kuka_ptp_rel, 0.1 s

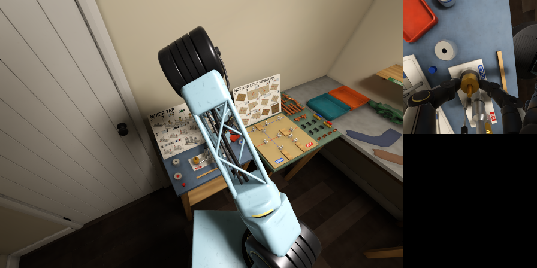R joints -41 45 -36 122 57 30 132, 591 102 65, 1 0 -100, -99 -16 -1, 32, tips 0 -28 175, 30 125 156, 0 26 180, -30 124 157. Torso joints 580. Base. Camera 17 204 907, 64 1 -77, 1 -100 0

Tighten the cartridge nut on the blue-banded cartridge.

PTP_REL {A1 -0.06, A2 0.05, A3 -0.12, A4 -0.02, A5 -0.05, A6 0.22, A7 0.32}
GRIP(16.6)
SET_thumb({thumb_x 0.0, thumb_y -3.9, thumb_z 1.6})
